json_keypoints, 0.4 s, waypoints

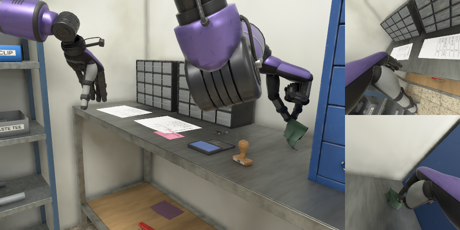R 642 -827 1001, 3 -20 -98, 12 -97 20, 0, tips 27 72 215, 29 96 217, 12 78 110, -18 75 98, -39 73 89. L 764 -25 1008, 0 0 -100, -100 0 0, 168, tips 26 19 216, 37 -182 218, 7 -183 219, -22 -184 213, -49 -181 180. Camera -349 -502 1207, 97 11 -22, 11 -99 1
{"right": {"points": [638.2, -804.0, 1118.9, 640.5, -817.7, 999.3, 643.0, -837.2, 1003.2], "thumb": [27.0, 71.7, 215.3], "index": [28.7, 96.1, 217.1], "middle": [11.7, 78.4, 109.8], "ring": [-18.0, 75.0, 98.0], "little": [-38.8, 73.2, 88.9]}, "left": {"points": [764.4, -24.8, 1128.4, 670.2, -25.0, 1008.5, 858.2, -24.8, 1008.2], "thumb": [26.4, 18.6, 216.2], "index": [36.8, -182.5, 218.3], "middle": [7.0, -183.1, 219.2], "ring": [-21.9, -183.9, 212.8], "little": [-49.0, -180.8, 180.0]}}

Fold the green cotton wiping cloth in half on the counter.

{"right": {"points": [633.8, -762.7, 1104.0, 637.0, -790.6, 986.9, 639.5, -810.0, 993.4], "thumb": [28.1, 86.1, 210.3], "index": [30.7, 82.0, 211.8], "middle": [11.5, 78.6, 110.0], "ring": [-18.4, 75.6, 97.5], "little": [-37.6, 72.5, 89.0]}, "left": {"points": [764.2, -24.9, 1128.3, 670.2, -25.1, 1008.2, 858.2, -25.0, 1008.3]}}
